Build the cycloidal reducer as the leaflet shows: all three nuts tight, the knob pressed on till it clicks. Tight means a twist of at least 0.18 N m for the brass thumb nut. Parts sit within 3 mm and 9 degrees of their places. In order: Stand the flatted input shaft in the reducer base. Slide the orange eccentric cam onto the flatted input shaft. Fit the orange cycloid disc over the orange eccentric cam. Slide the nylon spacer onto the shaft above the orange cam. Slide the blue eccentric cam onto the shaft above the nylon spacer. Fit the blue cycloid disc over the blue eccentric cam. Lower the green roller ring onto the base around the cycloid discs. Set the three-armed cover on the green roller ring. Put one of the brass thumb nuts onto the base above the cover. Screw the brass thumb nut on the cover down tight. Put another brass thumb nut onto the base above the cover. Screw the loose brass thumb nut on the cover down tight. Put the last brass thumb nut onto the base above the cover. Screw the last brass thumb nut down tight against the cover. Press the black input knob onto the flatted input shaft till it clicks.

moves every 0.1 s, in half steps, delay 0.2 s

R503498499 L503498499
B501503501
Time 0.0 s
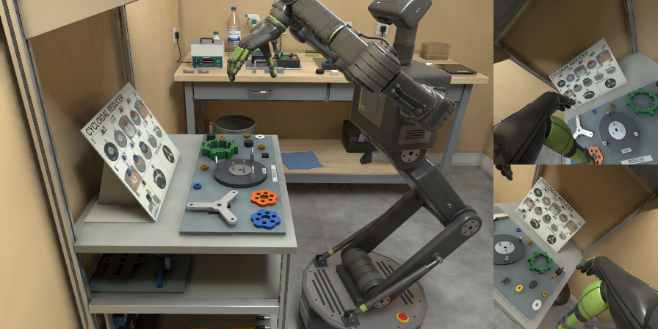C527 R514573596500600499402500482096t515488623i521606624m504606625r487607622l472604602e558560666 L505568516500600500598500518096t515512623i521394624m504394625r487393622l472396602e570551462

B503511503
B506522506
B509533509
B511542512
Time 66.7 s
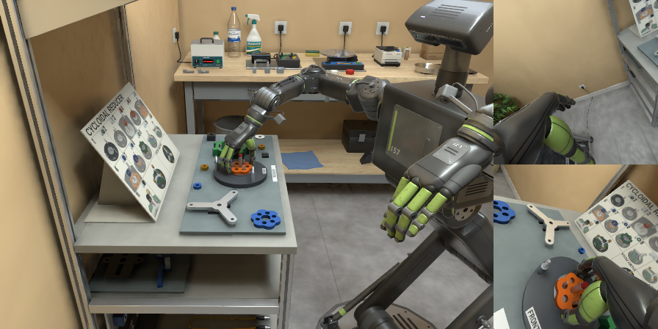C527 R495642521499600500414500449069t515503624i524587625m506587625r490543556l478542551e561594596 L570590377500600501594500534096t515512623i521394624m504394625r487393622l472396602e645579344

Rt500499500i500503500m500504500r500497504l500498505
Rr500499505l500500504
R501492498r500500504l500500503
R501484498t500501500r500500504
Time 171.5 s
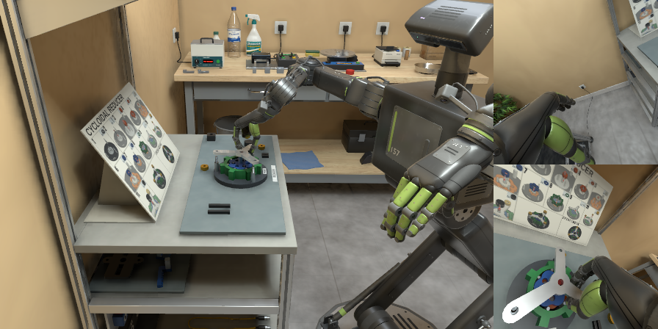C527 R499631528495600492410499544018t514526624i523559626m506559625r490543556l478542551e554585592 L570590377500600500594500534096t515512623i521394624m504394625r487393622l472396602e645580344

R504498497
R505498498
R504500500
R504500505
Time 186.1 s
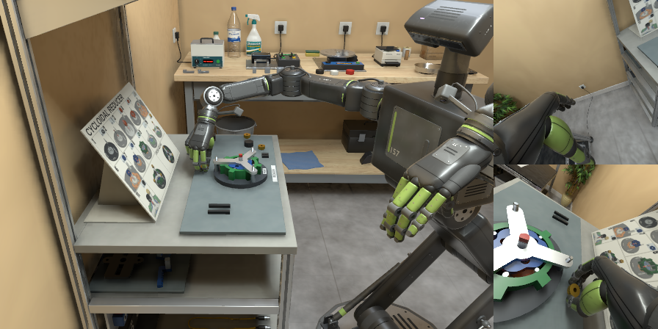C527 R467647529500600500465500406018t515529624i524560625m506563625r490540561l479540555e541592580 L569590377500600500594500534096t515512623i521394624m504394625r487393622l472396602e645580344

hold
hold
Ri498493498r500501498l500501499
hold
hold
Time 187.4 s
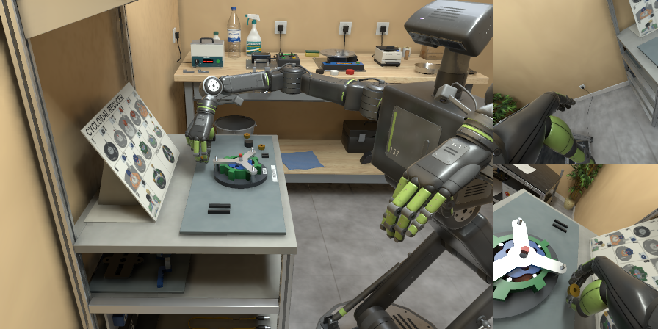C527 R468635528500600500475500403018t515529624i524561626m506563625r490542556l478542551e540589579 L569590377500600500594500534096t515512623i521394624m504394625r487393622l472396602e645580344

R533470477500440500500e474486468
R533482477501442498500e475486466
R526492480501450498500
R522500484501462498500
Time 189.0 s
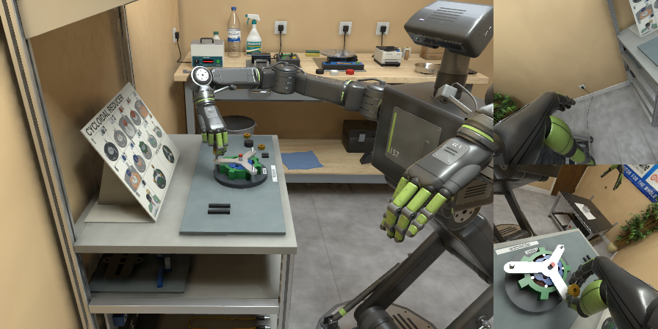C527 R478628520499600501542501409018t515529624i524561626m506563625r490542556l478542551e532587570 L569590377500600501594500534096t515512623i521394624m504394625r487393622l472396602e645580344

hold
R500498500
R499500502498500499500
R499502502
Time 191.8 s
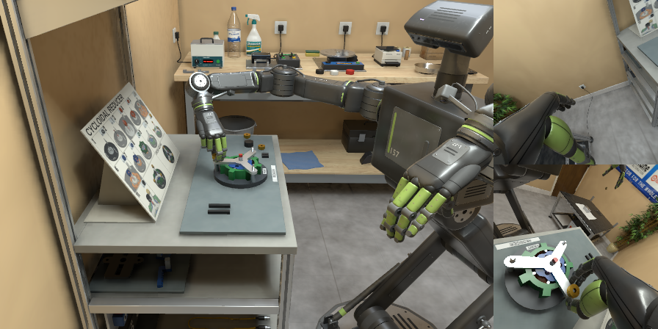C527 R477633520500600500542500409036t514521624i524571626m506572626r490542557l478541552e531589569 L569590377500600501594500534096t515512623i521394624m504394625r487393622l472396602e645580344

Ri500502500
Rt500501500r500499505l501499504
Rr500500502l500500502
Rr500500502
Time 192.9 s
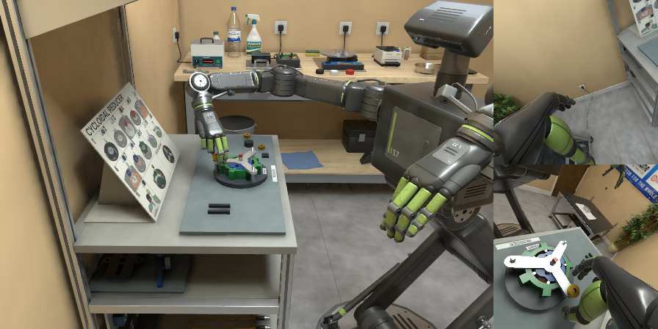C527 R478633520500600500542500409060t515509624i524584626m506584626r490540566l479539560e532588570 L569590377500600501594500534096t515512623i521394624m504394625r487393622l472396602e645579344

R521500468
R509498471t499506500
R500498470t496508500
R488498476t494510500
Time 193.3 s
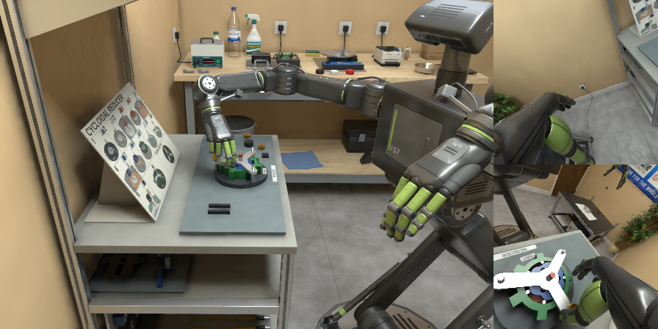C527 R484633513500600501542501409067t519503624i524585626m506584626r490540566l479539560e533588571 L569590377500600500594500534096t515512623i521394624m504394625r487393622l472396602e646579344

R478498482t491508500
R473498491t488507500
R471498503t486501500
R479500518t490496500
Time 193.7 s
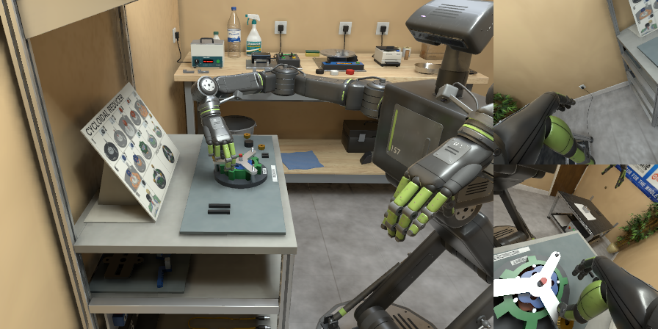C527 R482633508500600500542500409054t521516624i524585626m506584626r490540566l479539560e530588567 L570590377500600500594500534096t515512623i521394624m504394625r487393622l472396602e646579344

R490500524t495494500
R502498526t499493500
R513496523t502494500
R520498517t506493500
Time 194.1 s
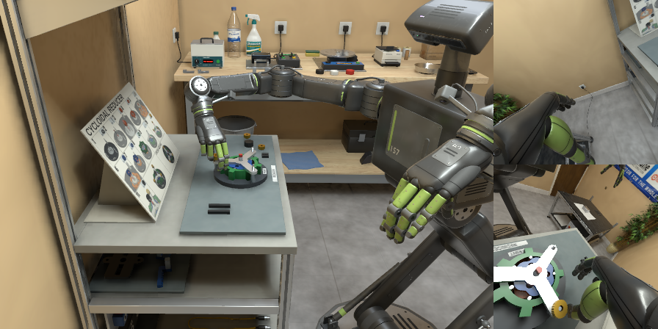C527 R478633511500600500542500409055t507514624i524585626m506584626r490540566l479539560e530588566 L569590377500600501594500534096t515512623i521394624m504394625r487393622l472396602e646579344

R527498509t509495501
R530496498t513500501
R527496487t516505502e508494511 Le498502499
R519496476t516510501
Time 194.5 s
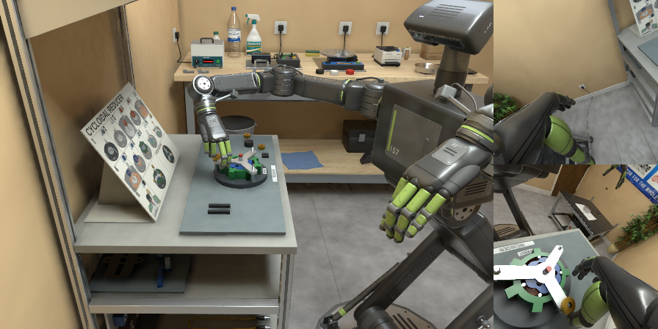C527 R481633514499600500543500410068t503501623i524585626m506584626r490540566l479539560e533588571 L569590377500600501594500534096t515512623i521394624m504394625r487393622l472396602e646579344

R508496468t509513501
R493498469t502513500
R483498477t498511500
R478498491
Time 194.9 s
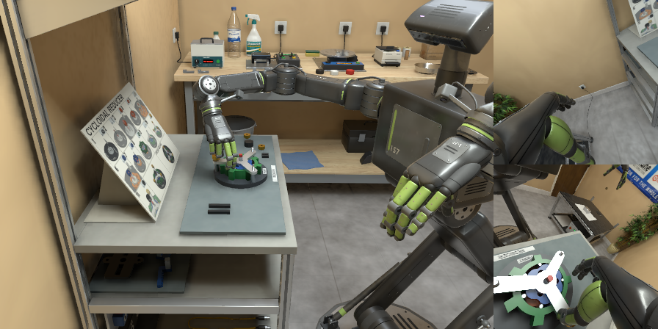C527 R484633511500600500542500409063t524506624i524585626m506584626r490540566l479539560e532588569 L570590377500600500594500534096t515512623i521394624m504394625r487393622l472396602e646579344

R476500503t494501500
R481500515t492497500
R486500522t490492501
R495500527t490487501
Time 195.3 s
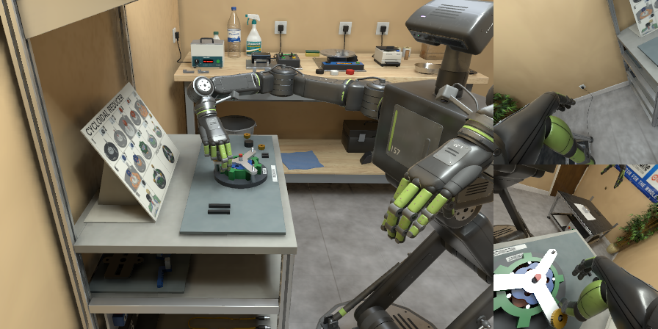C527 R480632509500600500542500409048t523521623i524585626m506584626r490540566l479539560e530588566 L570590376500600501594500534096t515512623i521394624m504394625r487393622l472396602e646579344

R505502530t493483501
R515504528t498480501
R525504522t503478501
R527502512t508479501
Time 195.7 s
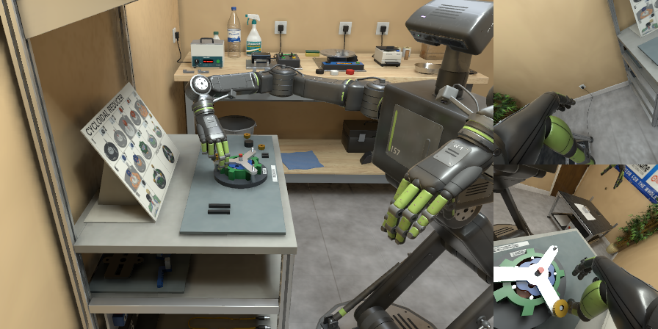C527 R479632512500600500543500410048t506521623i524585626m506584626r490540566l479539560e531588568 L569590376500600501594500534096t515512623i521394624m504394625r487393622l472396602e646579344

R528502503t517482501
R522500493t522492502
R515498481t523502502
R504498471t518510501e493496487
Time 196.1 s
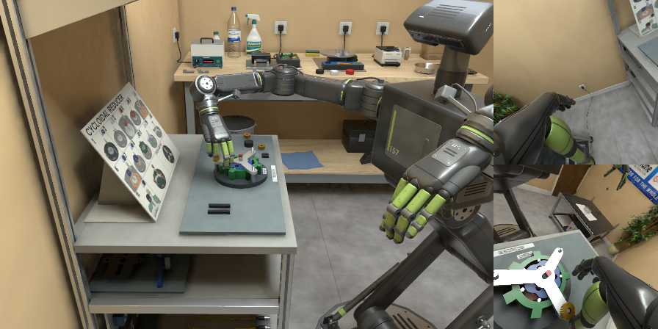C527 R483633513499600501543501410075t501494622i524585626m506584626r490540566l479539560e533588571 L569590377500600501594500534096t515512623i521394624m504394625r487393622l472396602e646579344

R492498473t508512501e488494480
R481496481t502512500
R477498492t497511501
R478498504t492511501
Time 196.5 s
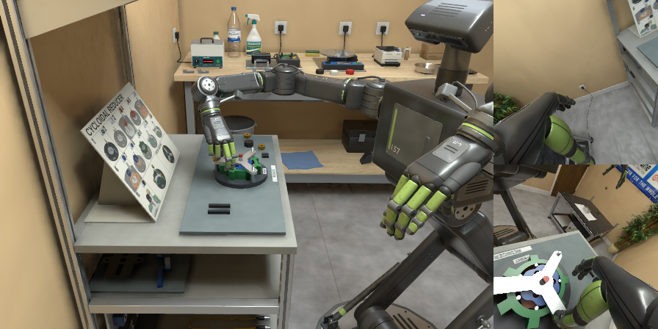C527 R483633510500600501542500409070t531500623i524585626m506584626r490540566l479539560e531588568 L570590377500600500594500534096t515512623i521394624m504394625r487393622l472396602e646579344

R479498514t488506501
R486500518t484501501
R494500520t481496502
R504500518t479491502
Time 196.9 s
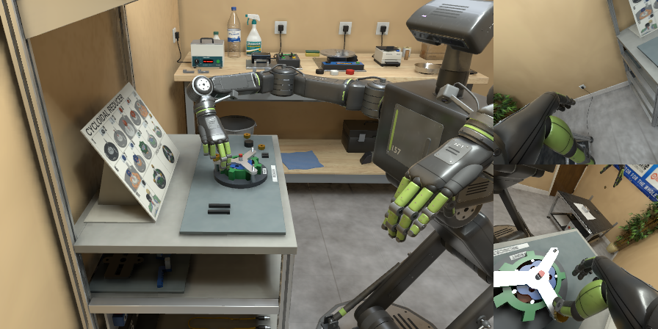C527 R480632511501600501541500409052t537517622i524585626m506584626r490540566l479539560e530588567 L570590377500600501594500534096t515512623i521394624m504394625r487393622l472396602e646579344

R510500515t479487502
R515500506t479485501
R517502493t478490499
R514500482t480495498
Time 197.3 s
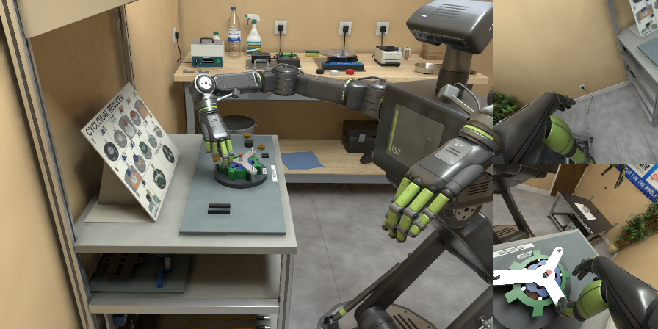C527 R482632514500600501542501409057t522512624i524585626m506584626r490540566l479539560e533588571 L570590377500600501594500534096t515512623i521394624m504394625r487393622l472396602e646579344

R507498479
R500498482t485504498
Rt486509498
Rt487512498
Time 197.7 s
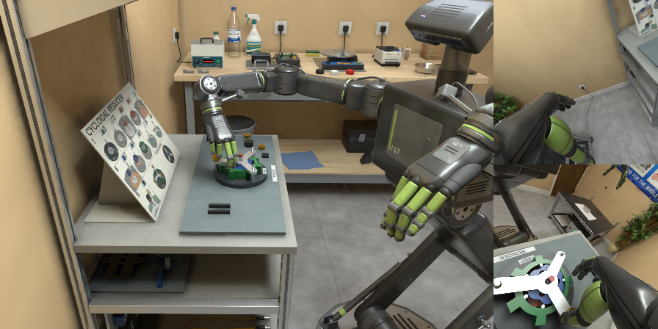C527 R485633513500600501541501409071t513498624i524585626m506584626r490540566l479539560e533588571 L570590377500600500594500534096t515512623i521394624m504394625r487393622l472396602e646579344

Rt487514498
Rt487514498
R496496486t487513498
Rt487513499
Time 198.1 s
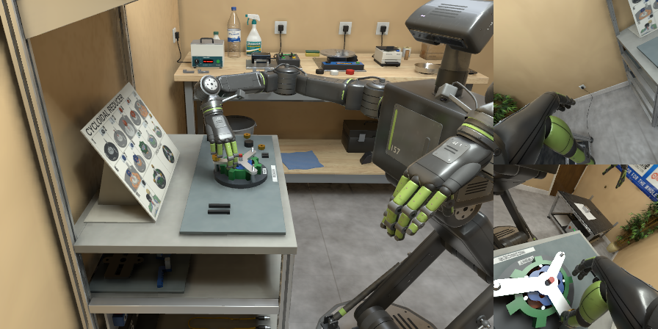C527 R485633513501600501541501409066t515503624i524585626m506584626r490540566l479539560e533588572 L570589377500600500594500534096t515512623i521394624m504394625r487393622l472396602e646579344

hold
R491498486t486511498
R486498479
R479500480t487502498
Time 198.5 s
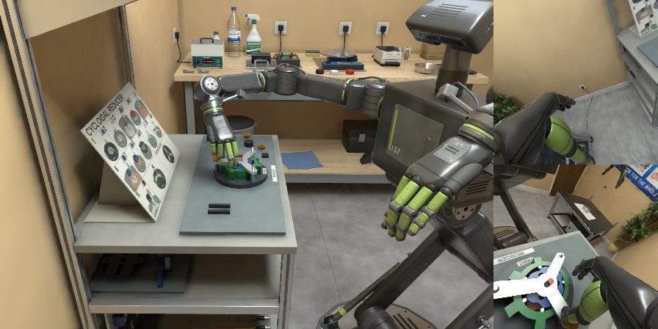C527 R485633512501600501541500409057t516513624i524585626m506584626r490540566l479539560e533588571 L570590377500600500594500534096t515512623i521394624m504394625r487393622l472396602e646579344

R479500489t502494501
R479498500t510492502e490492481 Le500500500
R484496510t511493502
R489496517t507496501
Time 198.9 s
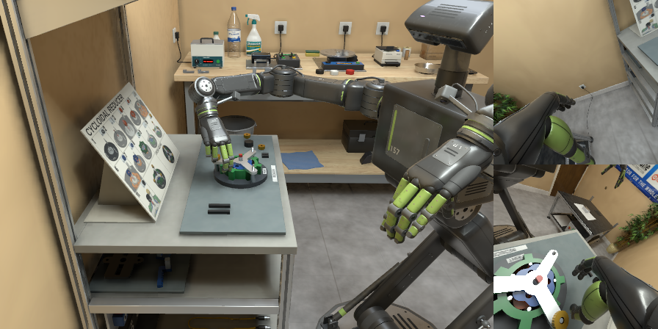C527 R481633508500600500542500409054t505515623i524585626m506584625r490540566l479539560e530588566 L569590376500600501594500534096t515512623i521394624m504394625r487393622l472396602e646579344

R497498523t506496501
R506500528t506493501
R516500526t507493500
R524500519t510494500
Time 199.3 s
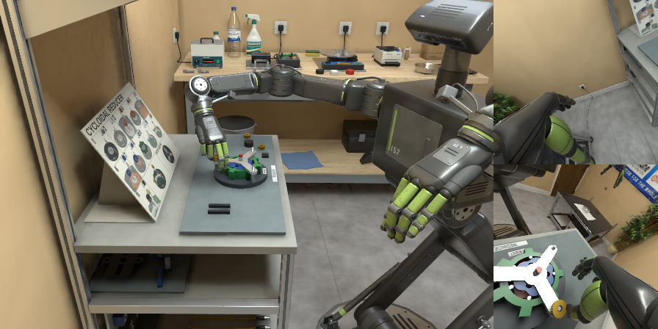C527 R478632511500600500543500410056t510513624i524585626m506584626r490540566l479539560e530588566 L569590376500600501594500534096t515512623i521394624m504394625r487393622l472396602e646579344

R531500510t513497500
R531498496t514503501
R524496481t509507501
R511498474t503507500
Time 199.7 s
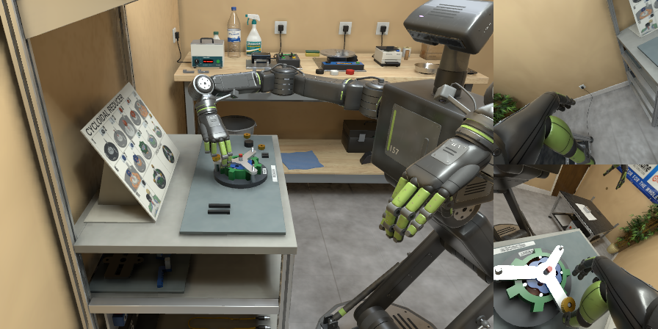C527 R482633515500600500543500410068t517501624i524585626m506584626r490540566l479539560e533588571 L569590377500600500594500534096t515512623i521394624m504394625r487393622l472396602e646579344

R498500474t499506500
R488498480t497505500
R481498488
R479498498t493500500
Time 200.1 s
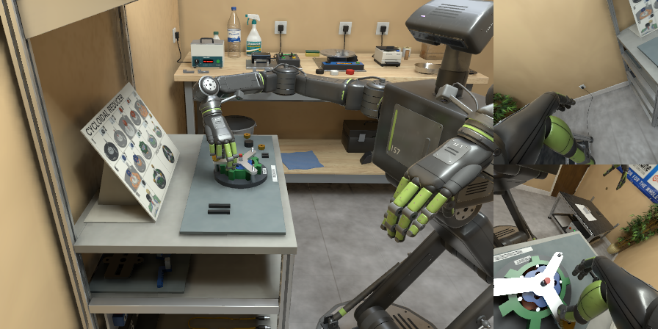C527 R484633510500600500542500409060t525510624i524585626m506584625r490540566l479539560e532588569 L570590377500600501594500534096t515512623i521394624m504394625r487393622l472396602e646579344

R478498507t491497500
R480500517t489494500
R486502527t489490500
R497502532t490486500
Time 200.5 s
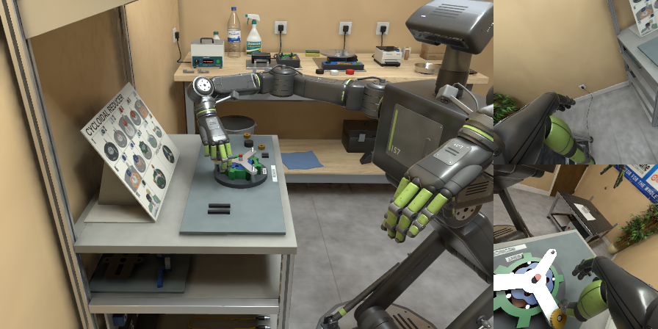C527 R480632508500600500542500409050t522520624i524585626m506584626r490540566l479539560e529588565 L570590376500600501594500534096t515512623i521394624m504394625r487393622l472396602e646579344

R510502532t495484500
R520500526t501483501
R526500516t506484501e517494524 Le500500500
R528502508t510485501
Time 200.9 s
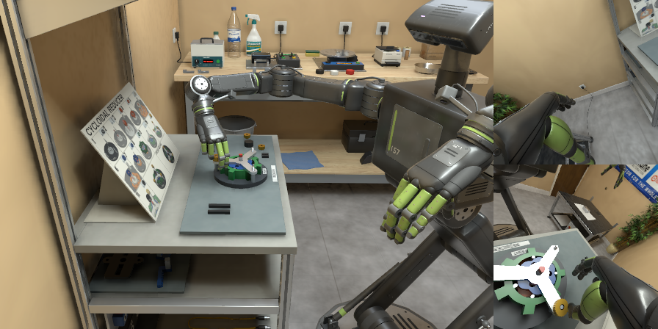C527 R479632512500600500543500410054t504516623i524585626m506584626r490540566l479539560e531588568 L569590376500600501594500534096t515512623i521394624m504394625r487393622l472396602e646579344

R524500501t517487501
R518502496t522490502
R510504489t525495502
R500506487t525500502
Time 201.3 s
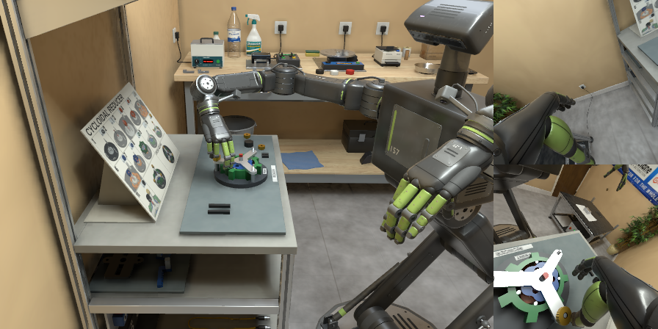C527 R483632511499600500544500410067t498503622i524585626m506584626r490540566l479539560e533587570 L569590376500600501594500534096t515512623i521394624m504394625r487393622l472396602e646579344

R491506491t528504502
R488506496t526507501
R488506505t523510500
R489508517t519512500
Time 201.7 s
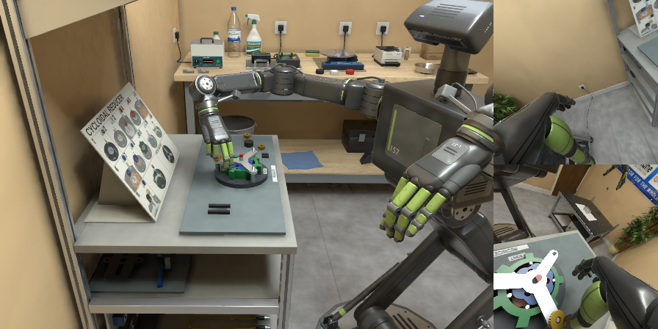C527 R481632508499600500544501410071t512498624i524585626m506584626r490540566l479539560e530587566 L569590377500600501594500534096t515512623i521394624m504394625r487393622l472396602e646579344

R496508525t515512499
R505506530t512510500
R514506530t511507500
R519508533t511504500
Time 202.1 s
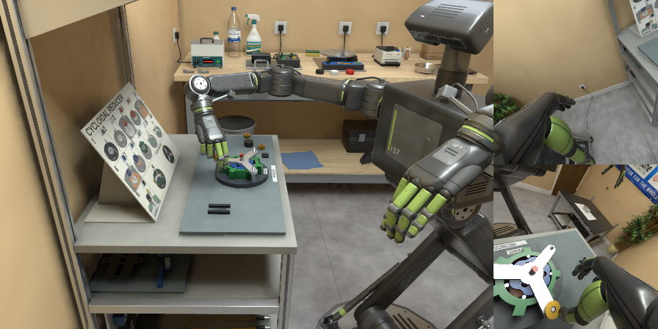C527 R478632510499600500544501410061t520509624i524585626m506584626r490540566l479539560e530587566 L569590376500600501594500534096t515512623i521394624m504394625r487393622l472396602e646579344

R520508540t512501500
R513508545t515498500
R496510543t519494500
R485512537t520492500
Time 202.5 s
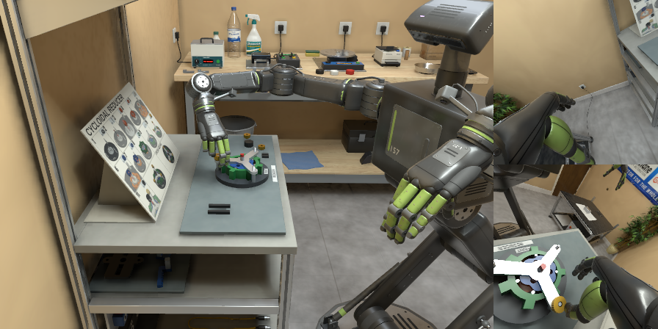C527 R479631515498600500544501410051t510518623i524585626m506584626r490540566l479539560e532588569 L569590376500600501594500534096t515512623i521394624m504394625r487393622l472396602e646579344

R489514521t511491500
Rt493496501
Rt487498501
Rt487500500
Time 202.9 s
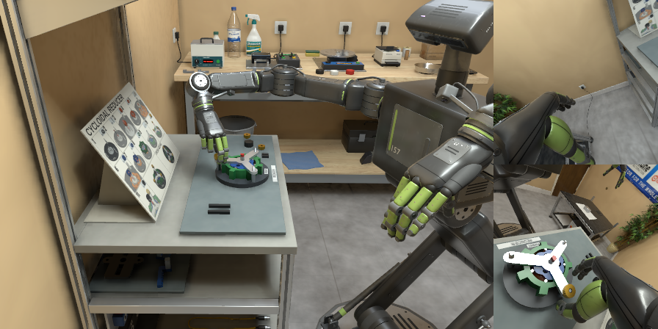C527 R477633521500600500543500410060t530510624i524585626m506585625r490540566l479539560e531589568 L569590377500600500594500534096t515512623i521394624m504394625r487393622l472396602e646579344

hold
hold
Rt499500500
hold
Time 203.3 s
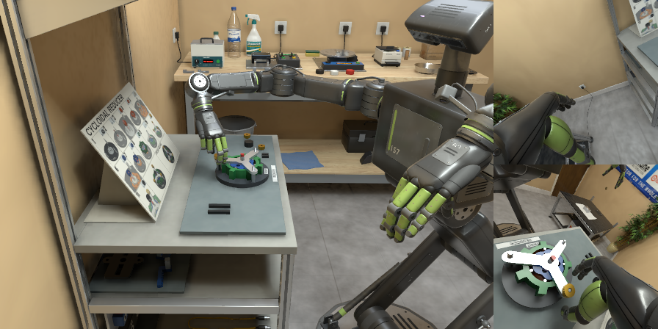C527 R477633521500600500542500409060t516509624i524585626m506585626r490540566l479539560e531588568 L569590377500600501594500534096t515512623i521394624m504394625r487393622l472396602e646579344

hold
R505498507t500505500i500495500m500495500
R509498514
R507498513t500505500i500495500m500495500
Rt500504500i500495500m500495500
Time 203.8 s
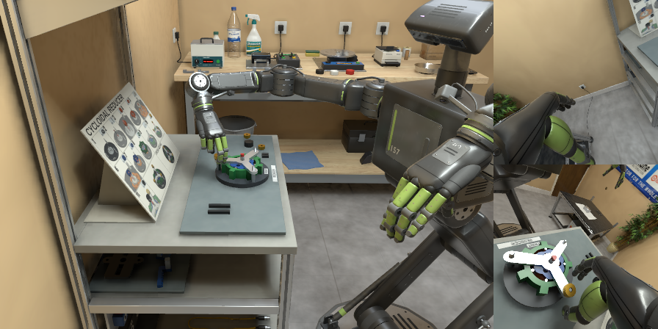C527 R478633522500600500542500409053t515513624i524581626m506581626r490540566l479539560e532589570 L569590377500600501594500534096t515512623i521394624m504394625r487393622l472396602e646579344

Rt500504500i500495500m500495500
Rt500504500i500495500m500495500
Rt500504500i500494500m500495500
Rt500504500i500494500m500494500
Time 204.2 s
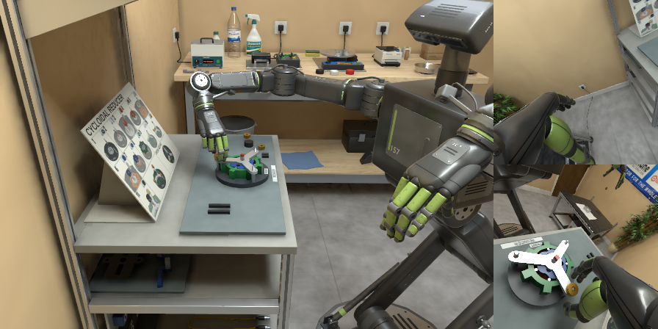C527 R478633523500600500542500409043t515517624i524575626m506575626r490540566l479539560e532589570 L569590377500600501594500534096t515512623i521394624m504394625r487393622l472396602e646579344

Rt500504500i500494500m500494500
Rt500504500i500494500m500494500
Rt500504500i500494500m500494500
Rt500504500i500494500m500494500
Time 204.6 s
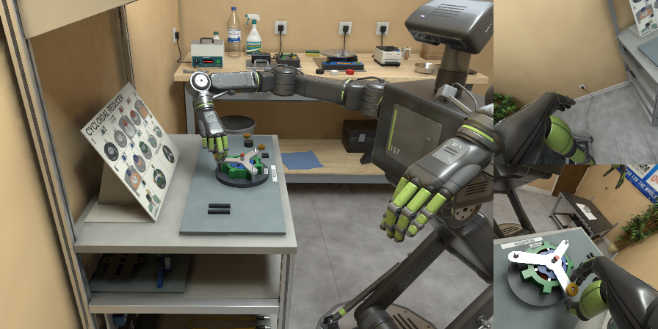C527 R478633523500600500542500409030t515522624i524567626m506567626r490540566l479539560e532589570 L569590377500600501594500534096t515512623i521394624m504394625r487393622l472396602e646579344

Rt500504500i500499500m500494500
Rt499504500m500499499
Rt499505500m500500499
Rt500505500
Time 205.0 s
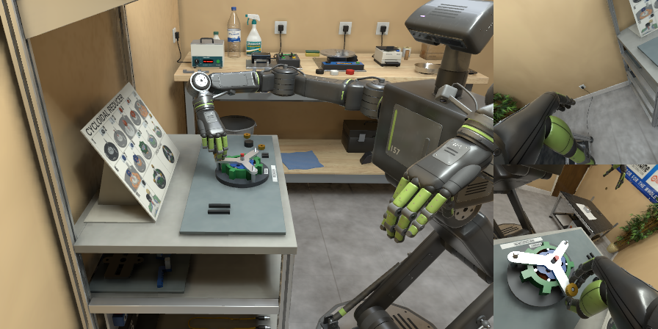C527 R478633522500600500543500409022t515527624i524564626m506563626r490540566l479539560e532589570 L569590377500600501594500534096t515512623i521394624m504394625r487393622l472396602e646579344

Rt500502499i499497499m500498499
Rt501507498i499493498m500494498r500500498l500500498
Rt501512496i498491497m500492497r500500497
Rt501515496i499491498m500491497r500500497l501500497
Rr500500497
Rr500500497l501500498
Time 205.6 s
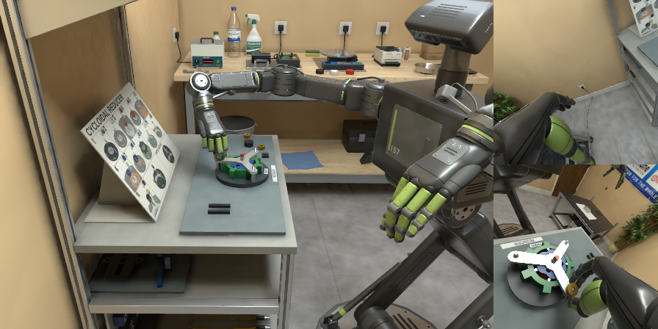C527 R478633523500600500542500409018t515529624i524563625m507562625r490540564l479539558e532589570 L569590377500600501594500534096t515512623i521394624m504394625r487393622l472396602e646579344

Rr500500497l500500498
Rm499493497r500500497l500500498
hold
Rr500501497l500501498
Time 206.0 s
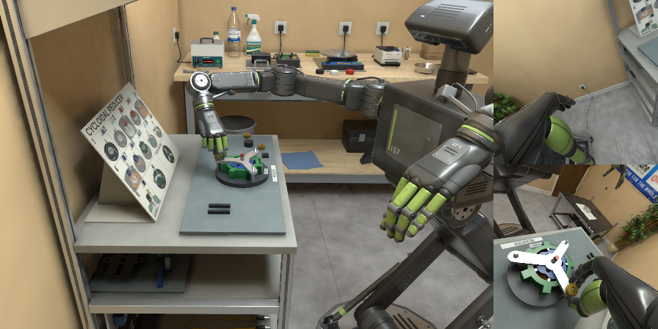C527 R478633523500600500542500409018t515529624i524563626m506562625r490540560l479540554e532589570 L569590377500600501594500534096t515512623i521394624m504394625r487393622l472396602e646579344

hold
hold
Rr500501498l500501498
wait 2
R503498499500512500500i498492497r500502499e507492508
R503498499500526500500
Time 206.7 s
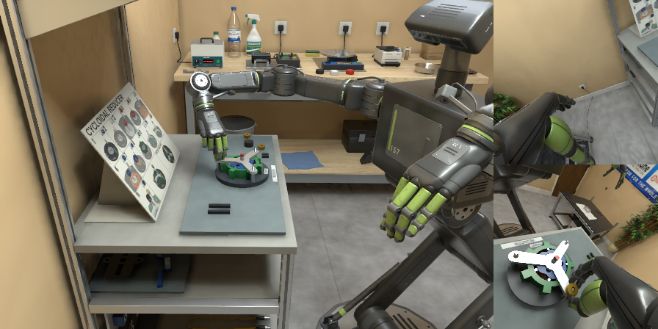C527 R478633523500600500542500409018t515529624i524563626m506562625r490542556l478541551e532589570 L569590377500600501594500534096t515512623i521394624m504394625r487393622l472396602e646579344

R502496501499536502500
R502498501500496500500 L502498501
Rt505515496
hold
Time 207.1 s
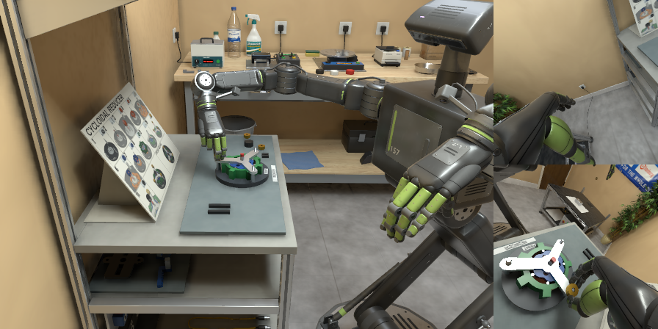C527 R478633523500600500527500404018t512530624i524562625m506563625r490543556l478541551e534588573 L569590377500600500594500534096t515512623i521394624m504394625r487393622l472396602e646579344

hold
hold
Rt503512497i499494499m500494498
Rt501505499i500498499m500498499
Rt500499500i500501500m500501500
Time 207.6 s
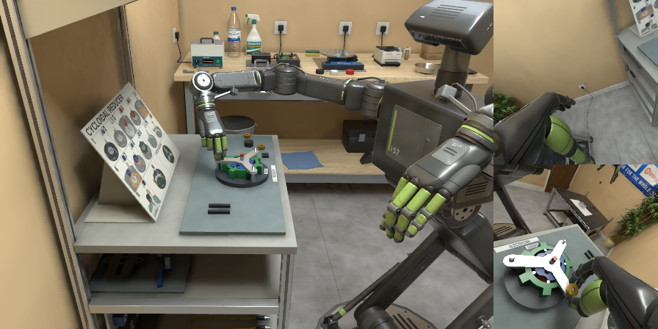C527 R478633523500600500535500406018t514529624i524563625m506562625r490543556l478541551e534588572 L569590377500600500594500534096t515512623i521394624m504394625r487393622l472396602e646579344

Rt500497500i500503500m500503500
Rt500495500i500505500m500505500
Rt501486500i500515500m500516500r500499502l501498502
Rt501489500i500513500m500513500r500498506l501498505
Ri499508500r500498504l500498505
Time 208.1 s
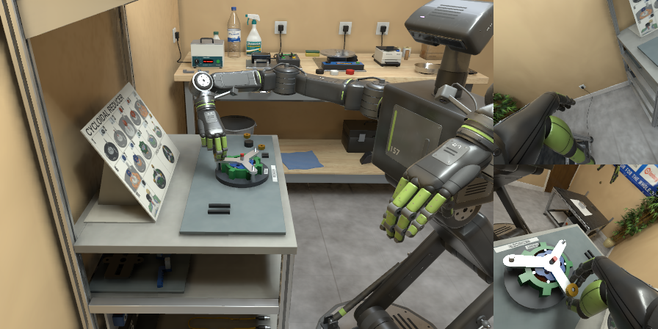C527 R478633523500600500535500406033t514522624i524570625m506570625r490543556l478541551e534588572 L569590377500600501594500534096t515512623i521394624m504394625r487393622l472396602e646579344

Rr500497504
Rr500498503l500500502
Rr500499503l501500502
hold
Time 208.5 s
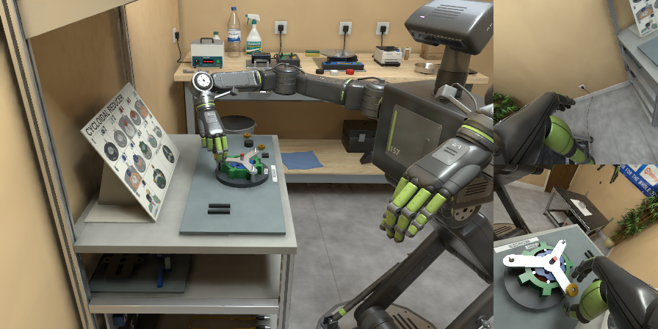C527 R478633523500600500535500406048t515515624i523578625m506578625r490539562l478539556e534588572 L569590377500600501594500534096t515512623i521394624m504394625r487393622l472396602e646579344

Rr500500502l500500502
hold
Rr500501501
R503496499500510500500r500501501
R503496499500522500500
R504496502499540502500
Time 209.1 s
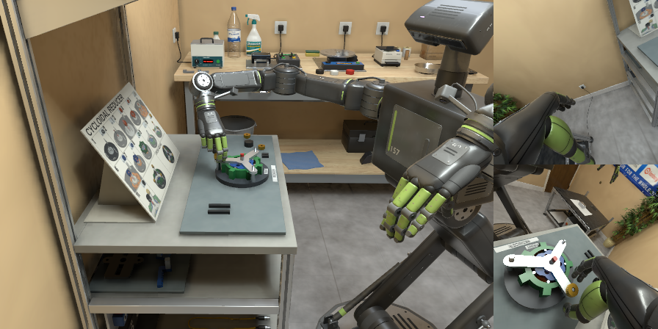C527 R478633523501600500534500406048t515515624i523578625m506578625r491540565l478539559e534588573 L569590377500600501594500534096t515512623i521394624m504394625r487393622l472396602e646579344

R504496502499554502500
R502496501499548502500
R500496500499534502500
R501498498500518500500e514494512
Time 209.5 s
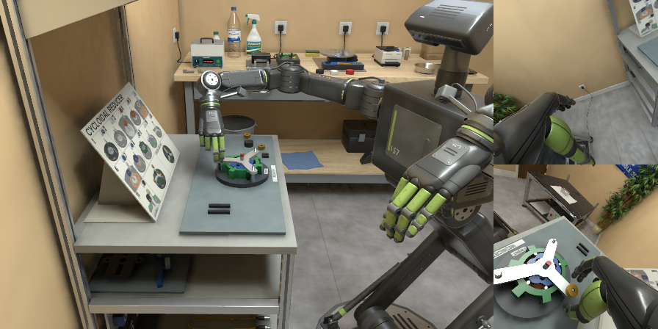C527 R478633523500600500503500400048t515515624i523578625m506578625r491540566l478539559e541588580 L569590377500600501594500534096t515512623i521394624m504394625r487393622l472396602e646579344

hold
hold
R502498501
hold
